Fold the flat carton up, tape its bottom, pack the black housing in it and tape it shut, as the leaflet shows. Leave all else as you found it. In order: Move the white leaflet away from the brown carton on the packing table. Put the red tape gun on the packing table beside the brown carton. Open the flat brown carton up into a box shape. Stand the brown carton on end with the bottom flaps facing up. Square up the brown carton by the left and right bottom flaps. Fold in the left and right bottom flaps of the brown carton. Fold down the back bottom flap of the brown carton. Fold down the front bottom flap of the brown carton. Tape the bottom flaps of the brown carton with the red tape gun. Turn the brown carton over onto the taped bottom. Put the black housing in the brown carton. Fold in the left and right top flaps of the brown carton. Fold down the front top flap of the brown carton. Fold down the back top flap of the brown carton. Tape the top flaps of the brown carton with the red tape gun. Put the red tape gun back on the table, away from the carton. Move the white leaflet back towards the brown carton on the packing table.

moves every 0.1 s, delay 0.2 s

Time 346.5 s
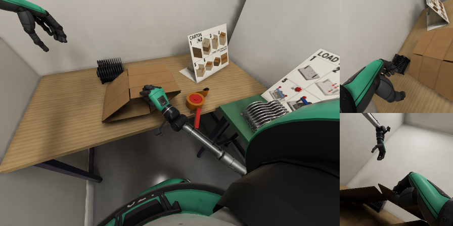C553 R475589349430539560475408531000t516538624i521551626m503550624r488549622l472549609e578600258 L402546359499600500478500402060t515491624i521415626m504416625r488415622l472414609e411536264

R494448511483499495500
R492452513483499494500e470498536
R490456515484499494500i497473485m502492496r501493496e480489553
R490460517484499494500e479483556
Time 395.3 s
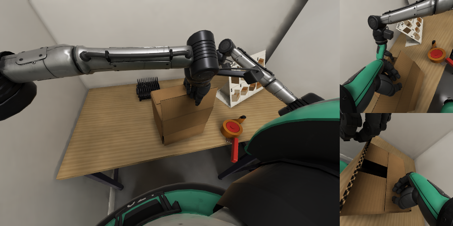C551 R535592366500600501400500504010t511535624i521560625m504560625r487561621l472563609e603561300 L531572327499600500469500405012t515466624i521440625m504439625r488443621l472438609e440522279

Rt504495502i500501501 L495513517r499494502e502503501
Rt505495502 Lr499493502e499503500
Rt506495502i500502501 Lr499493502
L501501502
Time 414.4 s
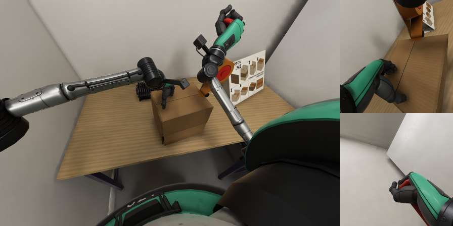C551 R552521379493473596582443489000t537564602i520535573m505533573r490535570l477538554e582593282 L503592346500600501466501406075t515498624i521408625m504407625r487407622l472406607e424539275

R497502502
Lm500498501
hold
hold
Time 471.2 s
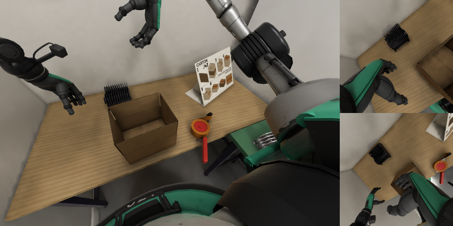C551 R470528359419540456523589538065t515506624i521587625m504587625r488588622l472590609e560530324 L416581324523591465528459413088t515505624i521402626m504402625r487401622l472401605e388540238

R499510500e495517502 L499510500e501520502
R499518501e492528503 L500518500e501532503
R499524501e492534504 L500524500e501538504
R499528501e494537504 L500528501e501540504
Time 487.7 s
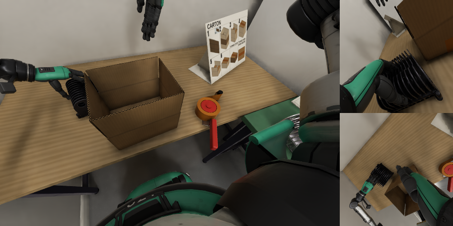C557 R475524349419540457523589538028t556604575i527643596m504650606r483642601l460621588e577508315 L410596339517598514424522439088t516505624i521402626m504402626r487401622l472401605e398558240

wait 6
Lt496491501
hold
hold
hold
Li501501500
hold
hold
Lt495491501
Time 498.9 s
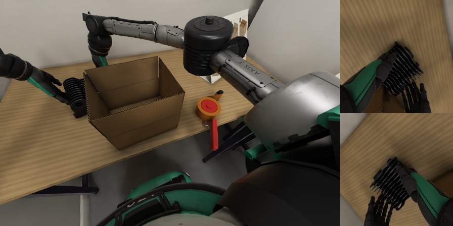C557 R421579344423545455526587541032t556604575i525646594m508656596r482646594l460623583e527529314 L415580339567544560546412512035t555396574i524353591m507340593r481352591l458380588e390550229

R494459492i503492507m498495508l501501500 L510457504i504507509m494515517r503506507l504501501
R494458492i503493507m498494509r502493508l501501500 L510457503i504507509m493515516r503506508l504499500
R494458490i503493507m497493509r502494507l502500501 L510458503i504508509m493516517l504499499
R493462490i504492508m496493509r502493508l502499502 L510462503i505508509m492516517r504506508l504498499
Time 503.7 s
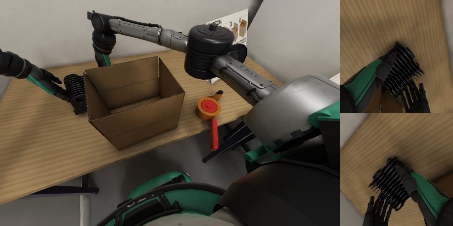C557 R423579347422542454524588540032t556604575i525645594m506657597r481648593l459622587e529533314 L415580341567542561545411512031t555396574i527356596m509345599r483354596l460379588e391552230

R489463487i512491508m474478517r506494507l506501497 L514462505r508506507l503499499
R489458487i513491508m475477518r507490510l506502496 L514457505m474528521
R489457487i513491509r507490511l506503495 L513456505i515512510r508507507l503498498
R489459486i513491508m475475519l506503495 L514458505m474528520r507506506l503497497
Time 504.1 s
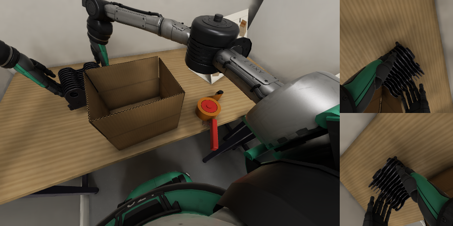C557 R423567347422542454524589540032t556604575i525645595m506657598r482646595l459622585e528527314 L415567340567542561545411512030t555396574i527356597m509346600r483354597l460379587e391548231

R488465485i513491509m475475519l505505494 L514465506
R488474485i513490509m475474519r507492509l506505494 L515473506r507505505l503498498
R488483485m475474519r507492509l506501500 L515483506m474528520
Ri514490509m475474519r507492509
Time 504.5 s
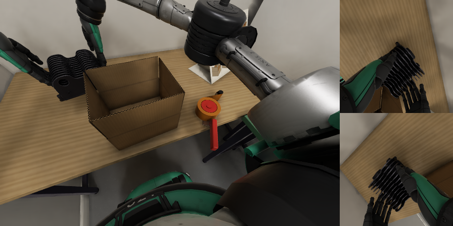C557 R423556347422542454524588540031t556604575i525644596m506656599r482646596l460625581e527522314 L414556341567542561545411512030t555396574i527357597m509346601r483355597l460378586e391544234

R488493485m475474519l498497505 Lr506506506
Ri515490508m475474519r508492509l500497504 Lm474529520
R488490485i515490508m476473519l499497505 L516489506
R487479485l499497504 L516478506
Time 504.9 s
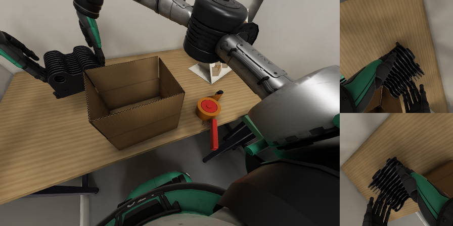C557 R423554347422543454525588540030t556604575i525643597m506654601r481645598l464625581e527522313 L414555341567543561545412512030t555396574i527357597m509346601r483355597l460378585e391543235

R488468485i516491508r508493507l498497504 L517467505
R489460485r509493507l497497504 L517460504i514511508m475530520r505507507
R491457484i517491507 L518457503
R492453485l497496505 L518453503m475530520
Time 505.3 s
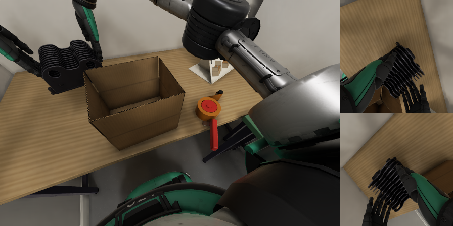C557 R423546347422543454525588540029t556604575i525643598m506653602r481644599l463625582e526518312 L414546340567543561545412512030t555396574i527357597m509346601r483355597l460378585e391540237

R495454485r509494506l496496504 L520451503
R500456484496499507500i517492506l497497503 L525453503506503494500i514511509m475530521
R507460483496500507500i518492505r509495505l499497503 L532457502506504494500i514512509
R515464482497501507500m475475518l501498503 L540461500507506495500m475529520r505507507
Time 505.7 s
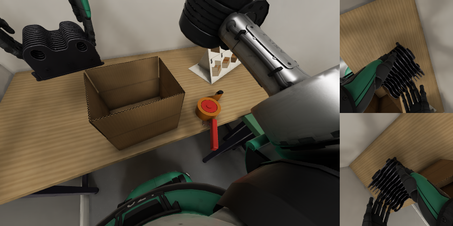C557 R427528346421542455525589539029t556604575i525643598m506653602r482644599l458622586e525511310 L418528340567542561545411512030t555396574i527357597m509346601r483355597l460378585e393533242

R521469481497502507500r510495505 L545466499507507495500i514511509
R525474480496502507500l502499502 L549471498506507495500i514512510r504507508
R528480480496502507500i519492505m475475518r510495505l502499501 L551476497506507494500
R530487480497502507500m475474518l502499500 L552483497506508494500i514511509
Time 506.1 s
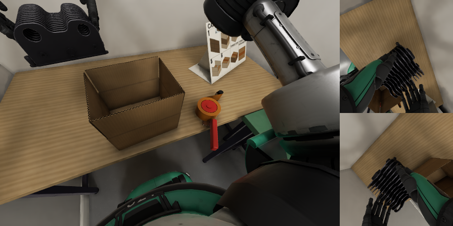C557 R438519344419542459527589537029t556604575i526643597m507654601r482644598l458621587e539508315 L428518338570542558546412509030t555396574i527357597m508346601r483355597l460378585e396528246

R532492480497503507500r510495504l503500499 L553487496506508494500
R533496481497503507500l502501498 L554489496505507495500i514510508
R533497482497502506500r509496503l502502497 L554490495505507495500m474529520
R534497482497502506500l502502496 L553492494505508494500
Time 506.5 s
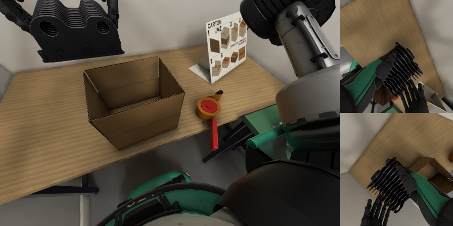C557 R455518341416541465529589535029t556604575i527642598m508653602r483643599l460620589e559510318 L444515336574542553547412505030t555396574i527357598m508346601r483354597l460378585e399527251

R534497483498503506500i518493505r509497503 L553492494505508494500r504507507l503499500
R534497483498503506500r508498503l502502496 L553492494505507494500i514509507r504507507
R529496484498502506500i518494504m474475517l503500498 L548492495505507494500
R514495487r508497504l502501498 L533494497i515508506l501501502
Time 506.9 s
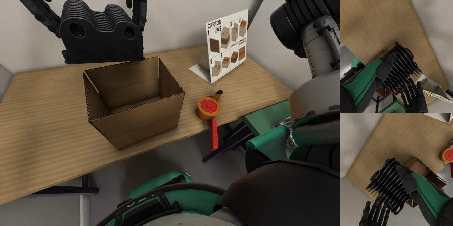C557 R474519338413540471531590531029t556604575i527642598m508653602r483644599l460621586e577514316 L463514333578542547547412501029t555396574i526358598m507346601r482355597l462376584e404526255

R499495490499499505500i518494503r508497503 Ll500502503
Rl502503497 L510495500i515507505m475529520r505507507l500503503
Rm474476516l502502499 Ll499500500
Rm474476516r507498502l502502498 Li515506504r505507507l499501501
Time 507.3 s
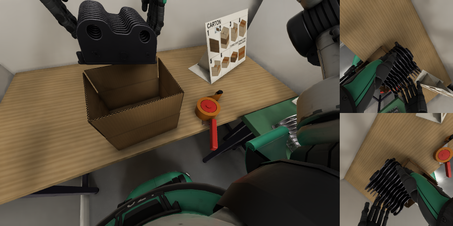C557 R478519337413540472532590531029t556604575i527642598m508653602r483644599l460622584e582516315 L466513332579542545547412500029t555396574i527358599m507346602r482355598l462377585e406526257

Ri518495502l502501500 Lm475529520l499500500
Rr507499501 Li515506504l499501501
Rm474476516 Li515505503l499501501
Rl503500501
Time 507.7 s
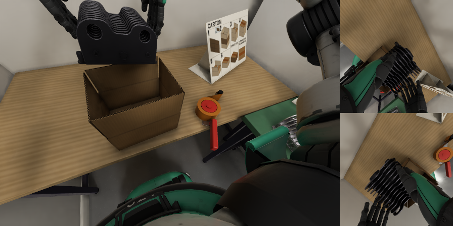C557 R478519337413540472531590531029t556604575i527643597m508653602r483644598l460623584e582516315 L466513332579542545547412500029t555396574i526358599m507346601r482355597l461377585e405526257

B498500500
Rr506499501 Li516504502 B488498503
Rl503500501 B473495506
Ri517495503l503500502 Lm475530520 B459492509
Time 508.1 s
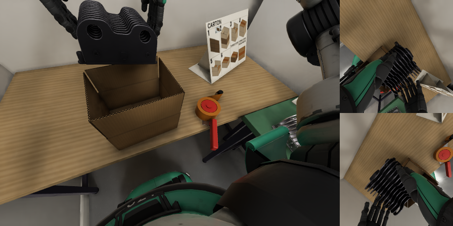C557 R478520337413540471532590530029t556604575i527643597m508653602r483644598l460623584e583515314 L467514332579542545547412500029t555396574i527358599m507346601r482355597l460377585e406526256

Li516504501 B451491510
Li516503501l500500499 B451491511
Rl503498502 B460493509
Rr505499501l503498503 Li516503501r506508508 B476495506
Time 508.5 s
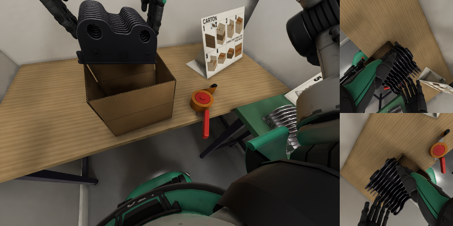C557 R478519337413540472531590531030t556604575i527643597m508654601r483645598l460623585e581516316 L467513332579542545547412499029t555396574i527358598m507346601r482355597l460377585e405526258

Ri517495503m474476517l503499501 Li516503500
hold
Rl503500500 Li516502500
Rr505499501 Li516503501m475530520r506508509l500500501
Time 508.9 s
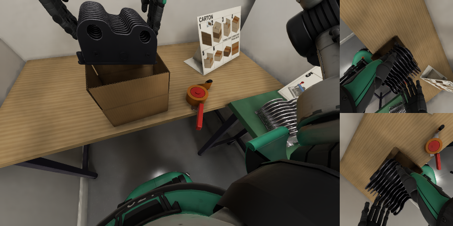C557 R478519337413540471531590531029t556604575i527643597m508653602r483644598l460622586e582516314 L467513332579542545547412500029t555396574i527358598m507346601r482355597l460377585e405526257

Li516502500
Rl502501498 L513493497i516502499r506509509
Rr505499502l502501498 Lr506508508
Rl502501498 Li516501499
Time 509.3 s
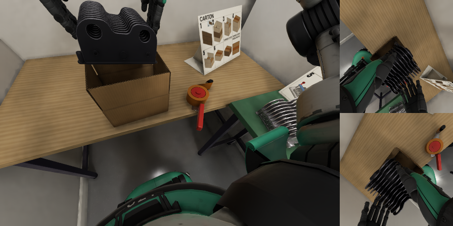C557 R478519337413540471531590531029t556604575i527643597m508653602r483644598l460622586e582516315 L467513332579542545547412499030t555396574i527358598m507346601r482355597l460377585e405526258

Ri517495502r504500501l502501497 Lr507509509l501501500
Rm474476517
Rr504500500 Ll501500499
Ri517495503l503500499 Ll501501501
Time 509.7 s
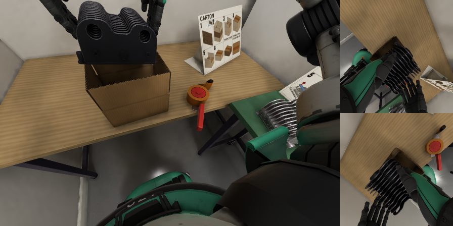C557 R478519337413540471531590531030t556604575i527643597m508654601r483648594l460622585e582516315 L467513332579541545547412499030t555396574i527357598m507346601r482355597l460378585e406526257

Rm474475518r503497504l503500499 Li516501498r507510509l501500501
Rr502496505
R491494492r501496505l502501499 L511499501
R490493490500499505500r501496504l502501500 L513504500505501495500r507510510l500499499
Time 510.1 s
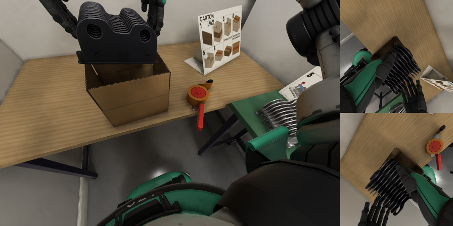C557 R478519337413540471531590531030t556604575i527643597m507654601r485648594l460622584e582516315 L467513332579542545547412500030t555396574i527358598m507346601r482355596l460377585e406526257

R489493489501499506500i516495503r501496504 L514508500506501495500i516500498r507511511
R489494489m474474519r501495505 L513510499506501495500
R489496489501498507500r501494507l502500501 L513510500506502495500m475531521
R488498489501498507500r502495506 L515510501506502495500r508511511l501501501
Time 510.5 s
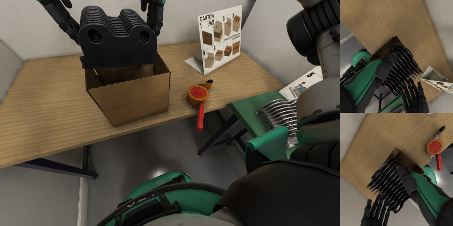C557 R477519336413541473532589532031t556604575i527644596m507656599r482648593l460623584e582515315 L467518332578542546548412498030t555396574i527356597m507346601r482355597l460376584e404529256

R486500488r502495506 L516506502
R486503488i516493505r502494507l502499502 L517503502
R486502488i516493506m474471522l502498503 L516499502i516502500l501501502
R486498489499498508500i516492507m474470523l502499502
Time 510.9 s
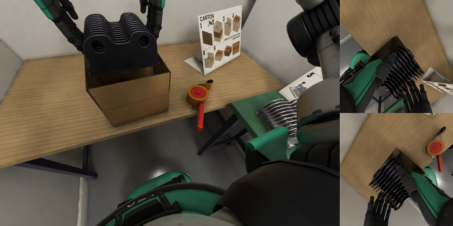C557 R477522336413542473532588535032t556604575i527645594m507657597r482648593l460623584e582516315 L467523332578543546549413497031t555396574i527356596m507346600r482355597l460376584e403532255

Rm475469523r503493508 Li516503501m476532521l501502502
Ri516491508m475468524r503493509 Lm476532522r508511512l501502502
Rm475467524r503492509l502500501 Lr508512512
R487497488i516491508m475467524r503491510 L516497501506502493500m476532522
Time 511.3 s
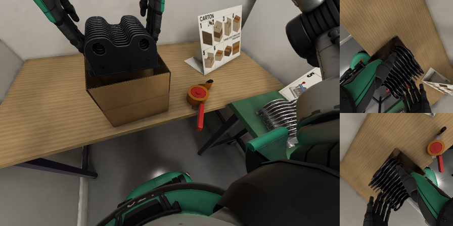C557 R477523336414543473532588535032t556604575i527645595m507656598r482647594l460623585e582516315 L467523332578543546550413497031t555396574i527355596m507346600r482354596l460377585e403532255

R486501486499498509500i516490508m475466524r503490511 L517500500i517504502r508511511
R486507486r503490511 L518504500506501493500r508512512
R486510487499498509500r503490511l502497503 L518508501
R486512488i516491506r503489511 L517512502
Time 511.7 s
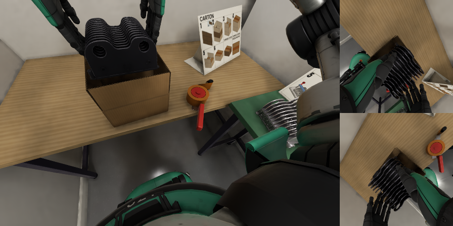C557 R477525335414543474532587536031t556604575i527645596m507655599r482646595l460623586e584518315 L467525331577543547550414496031t555396574i527356596m507346600r482354596l460377585e403534254

R485513488i516491507r503489512l502499501 L517514503i516505503
R485513489l502501499 L517514503r508513513l501502502
R485513489l502502498 L518514502m475532522
R486513489i516490508 L518513502
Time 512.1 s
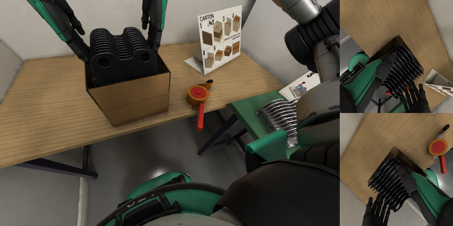C557 R477533335414543474533587537031t556604575i527644596m507655600r482646596l460622586e586521314 L467533331577543547551414497031t555396574i527356596m507346600r482354596l460377585e401538252

R486512488 L517512502m475531522l501502502
R486507488r504489512l502501498 L517508502r508514513
Li517505504l502502503
R485495489r504489511
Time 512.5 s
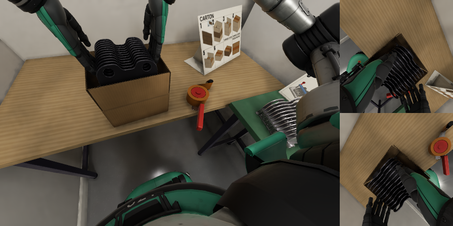C557 R477540335413543474532587537031t556604575i527644596m507655600r482646596l460622586e587524314 L467540331577543547551414497031t555396574i527356596m507345600r482354597l460378586e400542250

Rr504490511l502500500 Lm475532522
Ri515489508r504489511l502501500 Lr508514513l501501501
R486499489i515489509r504488512 L518500503i516505503m476532522l501500500
R487507489 L518509503
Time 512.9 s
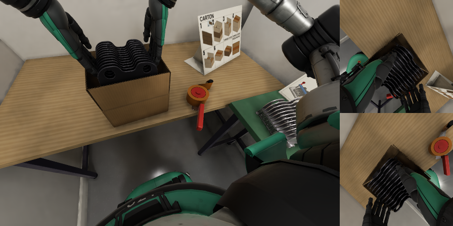C557 R477540335414543474533587536031t556604575i527644596m507655600r482646596l460622585e587524314 L467540331577543547551414497031t555396574i527356596m507346601r482355597l460378586e400542250

R488516489r504487512l502501499 L517520502m476533521
R488522490 L516526502i516506503m476532521l501500500
R488526490l502502498 L514529501i516505502
R488528490m476467522r504488512 L514531501505503492500i516505502r509513512l501499499
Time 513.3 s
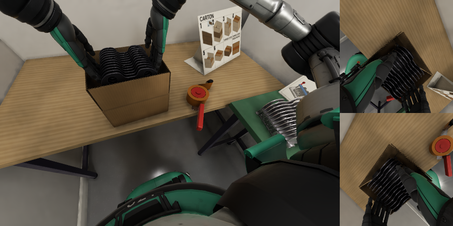C557 R478550335413543474532587536031t556604575i527644596m507655600r482645597l460622586e589527313 L467551331577543547550414496029t555396574i527357597m507348603r482356598l460379587e399547247

R489528491i515489509r504487512 L514532501i516505501r509512511
R490528491l502501499 L513532501i516506502
R490528491r505489510l501500500 L513530500i516504500m475529519l501498499
R490527491i516490508m476469520r505489510l500499501 L512528500i515506502l501498498
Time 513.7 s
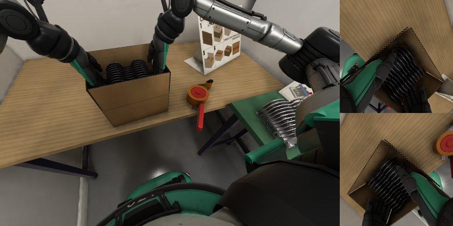C557 R478562335413542474532588536029t556604575i526643598m507653602r482643599l462625583e592532312 L467564331578542547550413496029t555396574i527357597m507348603r482356599l460378586e399554242

R490522492i516490507l499498501 L512524501i515505502r509511510
R490518492m476470519l498499501 L512520501i504502500m479528519r512510510l503498498
R490514492i517492506r506490509 L513515501i503503503m479528518l504498498
R489511491i517492505m476471518r506491509 L513510501i501503504r513510509
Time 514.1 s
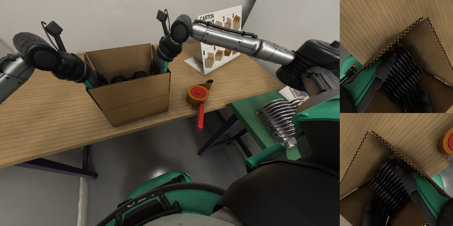C557 R478576335413542474531588536027t556604575i526641599m507652604r482642600l460623584e593537311 L466578331578541547549413495029t555396574i539358595m503347603r479357599l457377585e398560238

R488506491i517493504m476472518 L513505502i500503504m480528518l505499499
R488504491i517492505r506492508 L513506502i500503504m482526518r514508508l503501501
R488502492i517494504r506493507 L514507502i499501502m482526517r515508508
R487502493i517494503m475473517 L514507502i498501502m482525517r515507507l500501501
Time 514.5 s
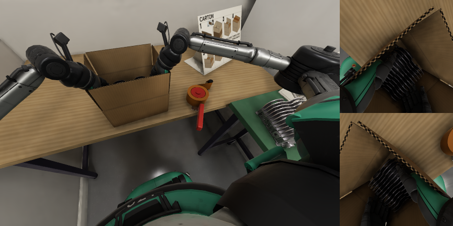C557 R478580335413541474531588537027t556604575i526641600m507651604r482642601l460623585e593539311 L466581331577544546551414496028t555396574i536358596m501348604r477358600l462376583e399561238

R487502493m475474517 L514507503i497501503m483525517r516507507
Rm475475516 Li496502503m483524517r516506506l499501502
Ri517496502m475476515r507494506 Li496503504m484524516r517506506l499501502
Ri517497501m475476515r507494505 Li495503504m484523516l499502503
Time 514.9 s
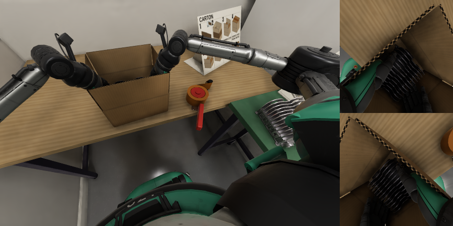C557 R478581335414543474532587537027t556604575i526641600m507651605r482642601l460623585e592539312 L466582332577546545553415496029t555396574i535357597m502348604r477358600l462376583e399561240

Rm475477515r507494505 Li494503504m484522516r518506505l498501501
R490501494498499508500i518497500m475478514r507495504 L512505502506501489500i493502504m485521515r519506505
R492502495498499507500r507497503 L510507501505501490500i492502504r519505504
R494504496499499506500i518498499m474479514 L508508500505501492500i492502503m486520515r520504503
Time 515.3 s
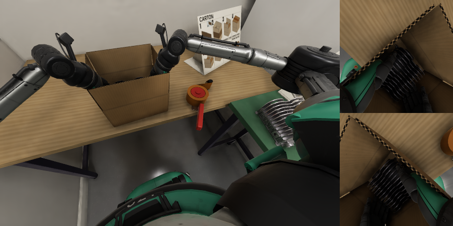C557 R478581335414544474533587537027t556604575i526641600m507651605r482641601l460623585e591539312 L466582331576546545553415497029t555396574i534357597m502349604r477358600l460376584e399561240

R496505498499499505500i518499498m474480513r507499501 L506509500505500493500i494504505m486519514r520503502
R497505499499499505500m474480513r507499501 L504509500505500493500i494503504m486519513r521502501l500501501
R499504500500500504500m474479513 L502509500505500494500i494502502m486518512r521502500
R500501501i518501496m474483510 L501506501505500494500r522499497
